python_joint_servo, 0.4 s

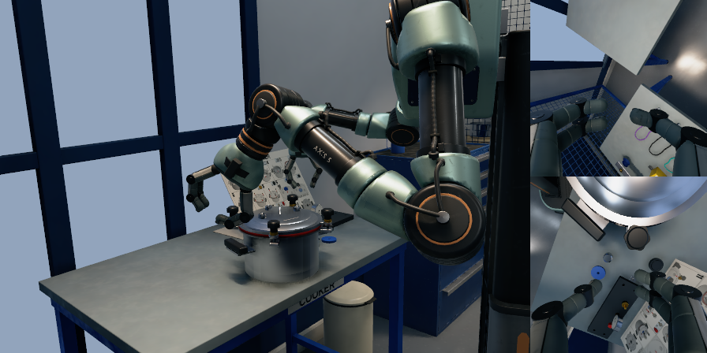R joints 7 40 98 41 -103 -2, 446 -438 219, 0 0 -100, 99 12 0, 41, tips 0 -30 145, 12 28 147, -12 29 147. L joints -12 28 141 19 -90 21, 438 280 320, 58 0 -81, -81 0 -58, 25, tips 0 22 130, 12 -20 131, -12 -20 130. Torso joints 943. Base. Camera 71 1016 556, 32 -92 -20, -95 -32 -4
right.servo_j([0.128, 0.702, 1.706, 0.715, -1.798, -0.028])
right.gripper.move(0.041)
right.move_thumb(0.000, -0.030, 0.145)
right.move_index(0.012, 0.028, 0.147)
right.move_middle(-0.012, 0.029, 0.147)
left.servo_j([-0.203, 0.490, 2.461, 0.329, -1.573, 0.373])
left.gripper.move(0.025)
left.move_thumb(0.000, 0.022, 0.130)
left.move_index(0.012, -0.020, 0.131)
left.move_middle(-0.012, -0.020, 0.130)
torso.move(0.943)
base.move(0.000, 0.000, 0.000)

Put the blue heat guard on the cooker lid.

right.servo_j([-0.102, 1.026, 1.701, 1.023, -1.538, 0.275])
left.servo_j([-0.201, 0.488, 2.458, 0.327, -1.574, 0.370])
left.move_index(0.012, -0.021, 0.130)
